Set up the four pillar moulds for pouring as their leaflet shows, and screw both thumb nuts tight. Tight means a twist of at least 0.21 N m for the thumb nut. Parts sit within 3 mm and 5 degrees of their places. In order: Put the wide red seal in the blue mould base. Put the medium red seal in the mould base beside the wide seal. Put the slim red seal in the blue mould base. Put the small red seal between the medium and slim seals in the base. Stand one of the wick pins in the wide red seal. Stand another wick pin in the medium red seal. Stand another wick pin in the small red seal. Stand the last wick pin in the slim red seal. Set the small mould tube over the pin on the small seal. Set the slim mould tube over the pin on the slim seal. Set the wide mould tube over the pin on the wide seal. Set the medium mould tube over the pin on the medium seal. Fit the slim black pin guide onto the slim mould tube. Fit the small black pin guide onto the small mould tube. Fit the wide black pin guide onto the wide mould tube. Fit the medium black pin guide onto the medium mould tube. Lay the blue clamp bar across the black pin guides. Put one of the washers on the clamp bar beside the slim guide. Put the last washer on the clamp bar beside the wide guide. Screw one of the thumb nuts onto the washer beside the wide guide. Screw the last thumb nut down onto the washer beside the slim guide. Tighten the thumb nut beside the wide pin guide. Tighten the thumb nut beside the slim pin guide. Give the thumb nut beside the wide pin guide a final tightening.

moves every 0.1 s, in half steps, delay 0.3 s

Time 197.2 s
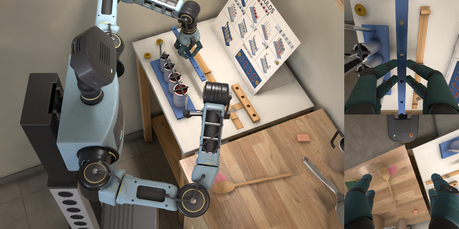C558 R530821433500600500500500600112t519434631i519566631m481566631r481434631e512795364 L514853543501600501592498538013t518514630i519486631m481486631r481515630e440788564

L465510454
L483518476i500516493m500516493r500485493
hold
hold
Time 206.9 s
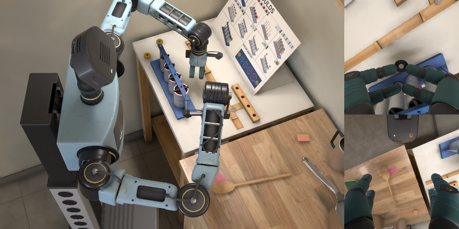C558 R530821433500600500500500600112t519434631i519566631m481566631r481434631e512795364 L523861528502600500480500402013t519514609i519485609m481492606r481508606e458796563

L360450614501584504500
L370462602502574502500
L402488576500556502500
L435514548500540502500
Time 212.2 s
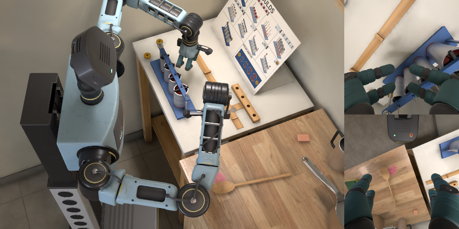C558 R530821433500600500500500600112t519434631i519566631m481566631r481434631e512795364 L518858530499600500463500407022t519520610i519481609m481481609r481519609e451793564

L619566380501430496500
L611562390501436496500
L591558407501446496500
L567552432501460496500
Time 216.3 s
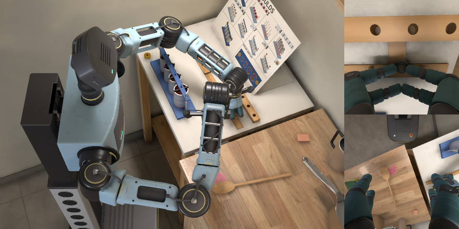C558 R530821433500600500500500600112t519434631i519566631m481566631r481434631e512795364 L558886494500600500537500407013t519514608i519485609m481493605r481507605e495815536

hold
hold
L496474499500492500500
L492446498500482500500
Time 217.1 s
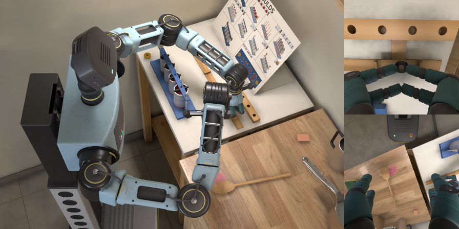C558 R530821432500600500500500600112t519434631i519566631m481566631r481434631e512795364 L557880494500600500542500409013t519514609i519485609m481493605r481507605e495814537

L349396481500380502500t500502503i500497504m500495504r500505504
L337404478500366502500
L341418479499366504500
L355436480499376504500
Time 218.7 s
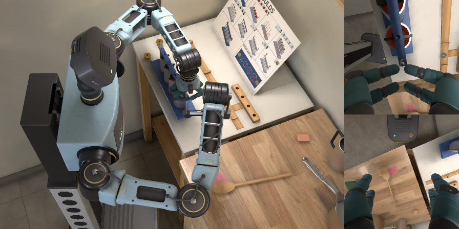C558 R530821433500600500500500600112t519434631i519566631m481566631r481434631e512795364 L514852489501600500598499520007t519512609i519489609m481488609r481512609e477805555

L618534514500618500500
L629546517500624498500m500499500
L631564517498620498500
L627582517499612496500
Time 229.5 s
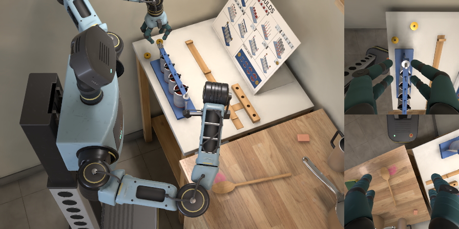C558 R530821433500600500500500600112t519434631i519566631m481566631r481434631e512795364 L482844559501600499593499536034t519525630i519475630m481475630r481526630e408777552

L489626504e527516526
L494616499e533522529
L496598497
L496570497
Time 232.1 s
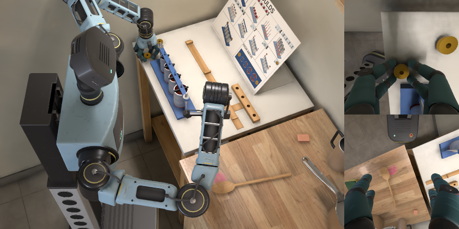C558 R530821433500600500500500600112t519434631i519566631m481566631r481434631e512796364 L473884566500600500593500537022t519519631i519481631m481481631r481519631e413782556

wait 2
L498498500t500495500i500506500m500505500r500495500
hold
Lm500506500r500495500
Lt500495500i500505500m500505500r500495500
Lt500497499i500505498m500505498r500495498
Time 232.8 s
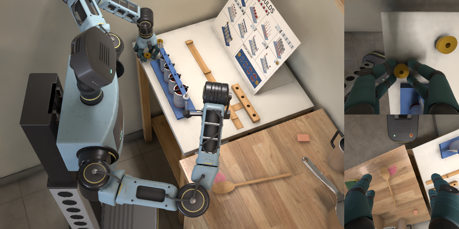C558 R530821433500600500500500600112t519434631i519566631m481566631r481434631e512796364 L473884566500600500593500537021t519518631i519482631m481482631r481518631e413782556

Lt500491496i500514494m500513494r500487494
L498494498t500489495i500518491m500518491r500482492
L498476498i500515493m500515493r500485493
L498450498t500491496i500515493m500515493r500484493e473492484
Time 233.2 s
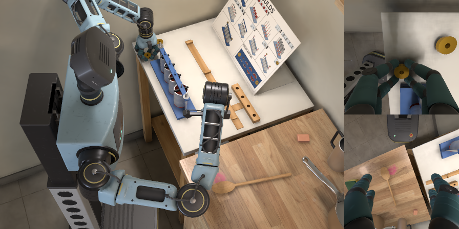C558 R530821433500600500500500600112t519434631i519566631m481566631r481434631e512796364 L473884566500600500593500537008t519512631i519488631m481488631r481513631e413782556

L496414497r500485493e457484473
L497380495500498500500t499494498i500512494m500511495r500487494e448480465
L498352491500492500500t499495499i500511495m500509496r500488495e445474458
L504336482500486500500t499496499i500510496m500508497r500489496e457478462
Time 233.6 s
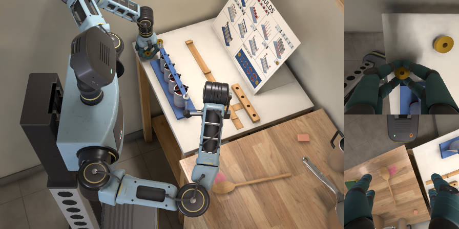C558 R530821433500600500500500600112t519434631i519566631m481566631r481434631e512796364 L473881566500600500593500537000t519507628i519493629m481494628r481508629e412781555

L516336461500478500500i500509497m500508497r500490496e469482471
L532348435498470500500t499497499i500508497m500506498r500491497
L549380402498466502500t499498500i500505498m500505499r500493498
L563412376498464502500t499499500i500503498m500502499r500495498
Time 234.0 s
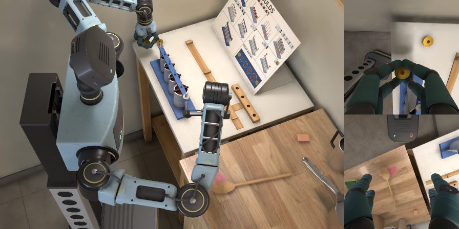C558 R530821433500600500500500600112t519434631i519566631m481566631r481434631e512795364 L473861565501600501592499540000t519507629i519493629m481494629r481508630e403777549

L571444356498458502500t499500500i500502499m500501499r500497498e576506555
L577466347498452500500i500501500m500500499r500498499
L578478343498446500500t499501500i500500501m500499500r500499499
L580482341498444500500t499501501r500499500
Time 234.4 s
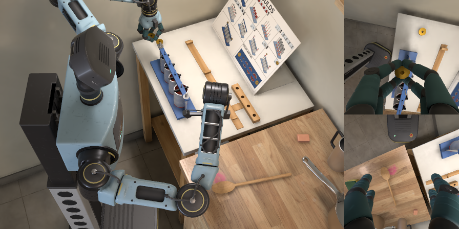C558 R530821433500600500500500600112t519434631i519566631m481566631r481434631e512796364 L480840553501600501584499554000t519508630i519493630m481494630r481509630e404775549

L583484340498442500500i500499500m500499501
L585484340496442497500t499501501m500499501r500500501
L582490342496444497500m500498501
L580500345496450497500i500499500e730616466
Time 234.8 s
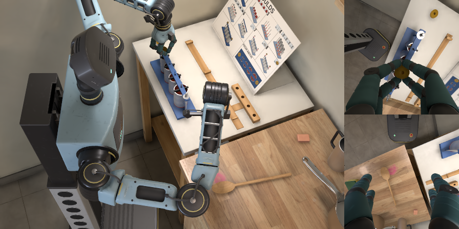C558 R530821433500600500500500600112t519434631i519566631m481566631r481434631e512795364 L493835530500600502567499575000t519508630i519492631m481492630r481509630e423778559

L566530369496458497500t499501500
L548558398498466498500
L528572436500474498500r500501499
L509568465
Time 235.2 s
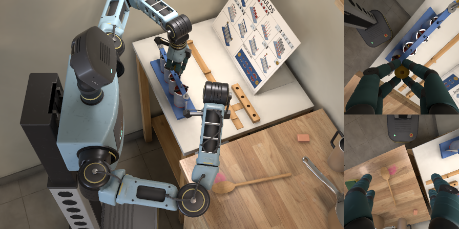C558 R530821433500600500500500600112t519434631i519566631m481566631r481434631e512795364 L506834506500600501542499591001t519509631i519491630m481492630r481509631e458795563

L501546484498490498500r500501500
hold
hold
L498502498t499501500
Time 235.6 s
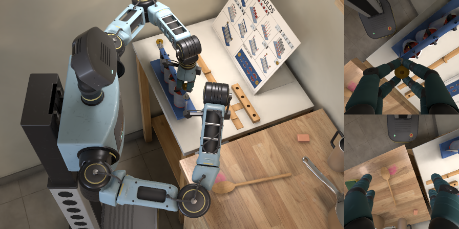C558 R530821432500600500500500600112t519434631i519566631m481566631r481434631e512795364 L512843494500600501527499596002t519509630i519491630m481491630r481509630e474804557

hold
hold
L498506498
L499512496
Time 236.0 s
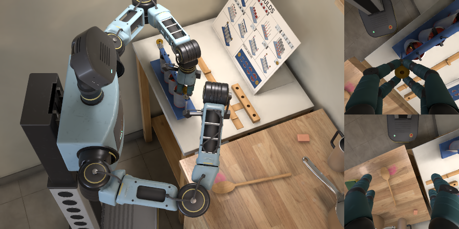C558 R530821433500600500500500600112t519434631i519566631m481566631r481434631e512795364 L513847493501600500525500597002t519509630i519491630m481491630r481510631e473805557

L499516496
L499516496
L498520498
L496524497
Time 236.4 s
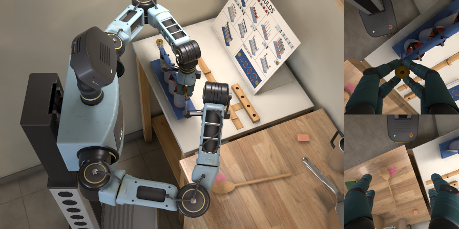C558 R530821433500600500500500600112t519434631i519566631m481566631r481434631e512795364 L513847493501600500525500597003t519510630i519491630m481491630r481510631e473805557

L496520499
hold
hold
Lr500499500
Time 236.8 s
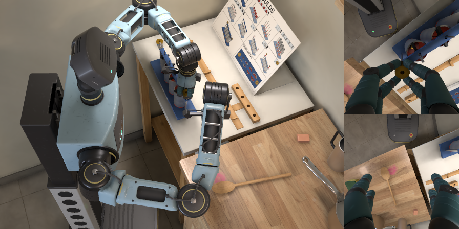C558 R530821433500600500500500600112t519434631i519566631m481566631r481434631e512795364 L513851493501600500525500597003t519510630i519491630m481491630r481510631e473806557

L498500498
hold
L498500498500508500500t500498500i500503499m500503499r500497499
L498500498500546500500i500504499m500504499r500496499
L498500498500590500500t500497499r500496498
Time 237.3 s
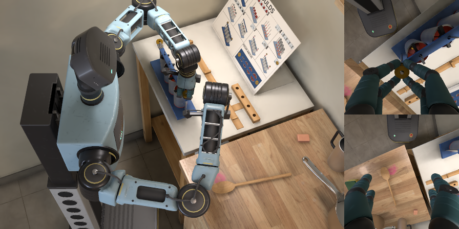C558 R530821433500600500500500600112t519434631i519566631m481566631r481434631e512795364 L513852493501600500525500597003t519510630i519490631m481491631r481510631e473807557

L498500498502626500500t499499500i500503499m500502499
L498500498502642500500i500502499r500498499
L498500498502650500500t499500500m500501499
L498500498500652500500i500501500m500501500r500499500
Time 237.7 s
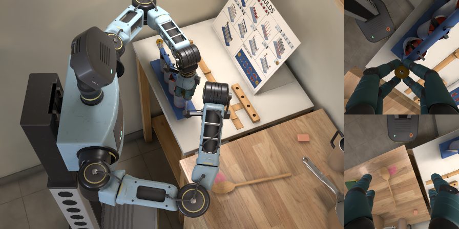C558 R530821433500600500500500600112t519434631i519566631m481566631r481434631e512795364 L513852493501600500550500587002t519509630i519491631m481492630r481509631e473807557

L498500498500654500500t499500500m500500501
L498498498500652500500t499501500
L499500496500652500500r500499500
L499500496500652500500e504492499
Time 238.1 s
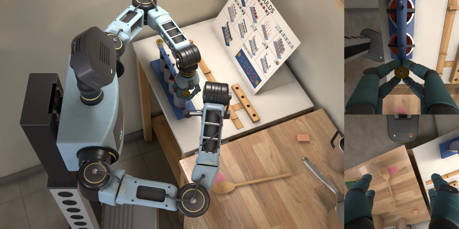C558 R530821433500600500500500600112t519434631i519566631m481566631r481434631e512795364 L513852493500600500597500526002t519509630i519490631m481491630r481510631e473807557

L499500496500654500500i500501500
L499500496500654498500
L499500496500654498500
L499500496500652500500i500501499m500500499
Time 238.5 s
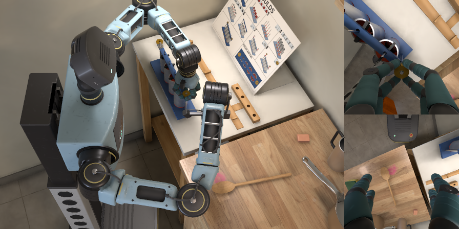C558 R530821433500600500500500600112t519434631i519566631m481566631r481434631e512795364 L513852493500600500585500447003t519509630i519490631m481491631r481509631e473806557

L498500498500652500500
L498500498500652500500
L498500498500654500500r500501500
L498498498500654500500t500499500i500503499m500502499r500499499
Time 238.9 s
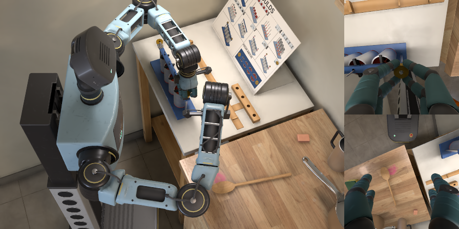C558 R530821433500600500500500600112t519434631i519566631m481566631r481434631e512795364 L513852492500600500519500402004t519509630i519489632m481490631r481509631e473805557

L498498498500654500500i500504499m500503499r500498499
L499498496500652500500t500498500i500505499m500504499r500497499
L499498496500652500500
L499500496500652500500m500503499r500498499
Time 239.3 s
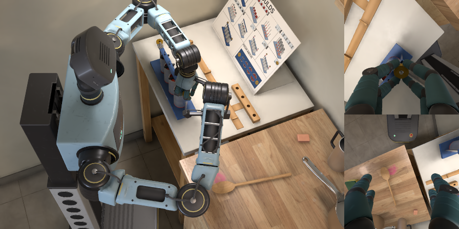C558 R530821433500600500500500600112t519434631i519566631m481566631r481434631e512795364 L513852492500600500441500419004t519510631i519489631m481490631r481509631e473805557

L499500496500654500500t500499500i500503499m500502500e502490502
L499498496500654500500i500502499m500501500r500499500
L499498496500654500500t499500500
L497498495500646500500r500499500
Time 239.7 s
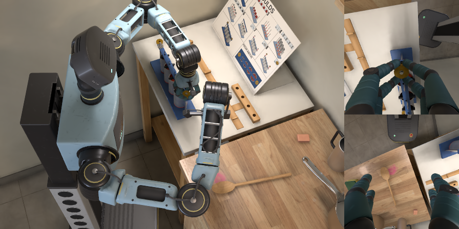C558 R530821433500600500500500600112t519434631i519566631m481566631r481434631e512795364 L513852492500600500401500487003t519509631i519490631m481491631r481509631e473805557

L497500495500608500500i500501499
Lm500500499
hold
Li500501500
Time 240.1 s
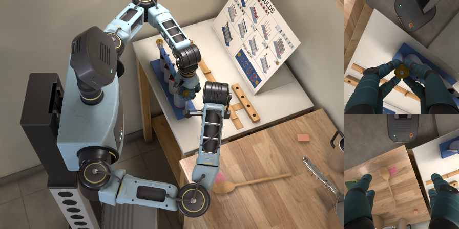C558 R530821433500600500500500600112t519434631i519566631m481566631r481434631e512795364 L513852492500600500422500562004t519510631i519490631m481491631r481510631e473803557

Lr500499499
Lm500500501
hold
Lt500501500i500499500m500498501r500501500
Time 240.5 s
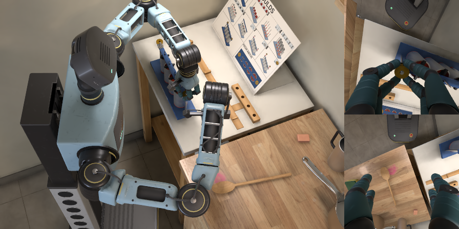C558 R530821433500600500500500600112t519434631i519566631m481566631r481434631e512795364 L513852492500600500435500576004t519510631i519490631m481491630r481510631e473803557

L496500497500488500500t500504500i500496500m500495500r500504500
L496500497500450500500t500506500i500493500m500493500r500506500
L496498497500406500500t500506500m500493500r500506500
L496498497500372500500r500505500
L498498498500354500500m500498500
L498498498500348500500r500501500
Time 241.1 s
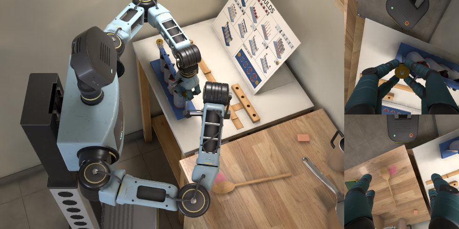C558 R530821433500600500500500600112t519434631i519566631m481566631r481434631e512795364 L513852492500600500430500571010t519513631i519487631m481487631r481513631e473803557

L498498498500346500500
L498498498500344498500
L498500498500344498500
L498500498500344500500
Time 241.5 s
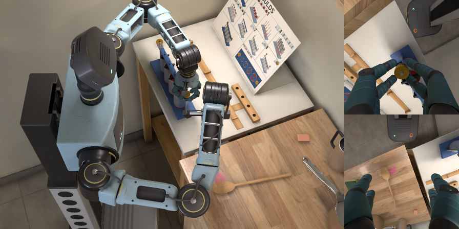C558 R530821433500600500500500600112t519434631i519566631m481566631r481434631e512795364 L513852492500600500400500508018t519517631i519483631m481483631r481518631e473804557

L498500498500344500500e502498500
L498498500500346500500
L498498500500346500500
L496498497500346500500
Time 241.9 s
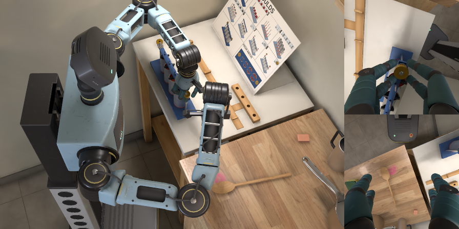C558 R530821433500600500500500600112t519434631i519566631m481566631r481434631e512795364 L513852492500600500427500431018t519517631i519483631m481483631r481518631e473805557

L496498497500344500500
L496498497500344500500
L498500498500344500500
L498500498500344500500
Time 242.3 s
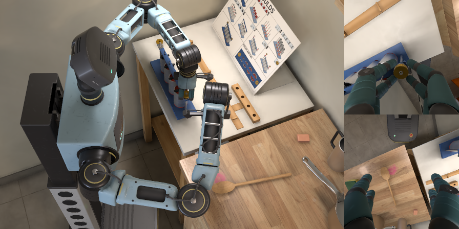C558 R530821433500600500500500600112t519434631i519566631m481566631r481434631e512795364 L513852492500600499501499400018t519517631i519483631m481483631r481518631e473805557

L498500500502344500500
L498498500502346500500
L496498499500346500500
L496498497500346500500
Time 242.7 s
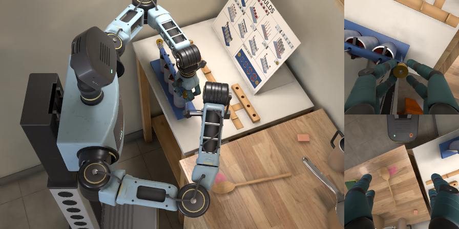C558 R530821433500600500500500600112t519434631i519566631m481566631r481434631e512795364 L513852492500600499575499434018t519517631i519483631m481483631r481518631e473805557

L496498497500344500500e502500498
L498500498500344500500
L498500498500344500500
L498500498500344500500
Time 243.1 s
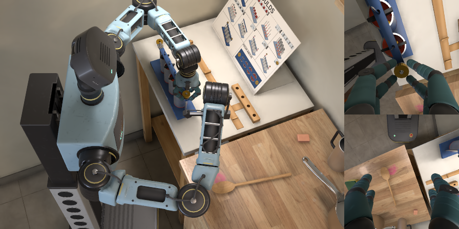C558 R530821433500600500500500600112t519434631i519566631m481566631r481434631e512795364 L513852493501600500599499511018t519517631i519483631m481483631r481518631e473806557

L498498498500344500500
L498498500500346500500
L498498500500352500500
L498498500500392500500
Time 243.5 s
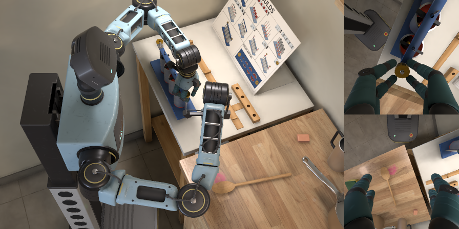C558 R530821433500600500500500600112t519434631i519566631m481566631r481434631e512795364 L513852493500600500559500581018t519517631i519483631m481483631r481518631e473807557

L498498498500436500500
hold
hold
hold
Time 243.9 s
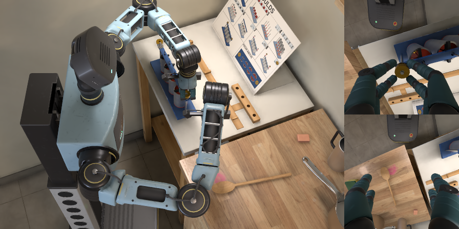C558 R530821433500600500500500600112t519434631i519566631m481566631r481434631e512795364 L513852492500600500485500599018t519517631i519483631m481483631r481518631e473808556

hold
L498500500500502500500t500495500i500505500m500505500r500495500
L498502502500504500500
L498502502500512500500t500494500i500505500m500505500
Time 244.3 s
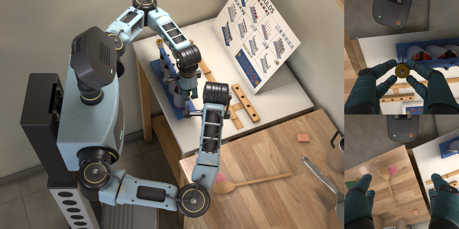C558 R530821433500600500500500600112t519434631i519566631m481566631r481434631e512795364 L513852492500600500473500596018t519517631i519483631m481483631r481518631e473808556

L498502500500524500500t500498500i500502500m500502500
L498500498500560500500t500496498i500506498m500506498r500494498
L498500498500600498500t500494497i500510496m500510496r500490496
L498500498500630498500t500495498i500508497m500507497r500493497
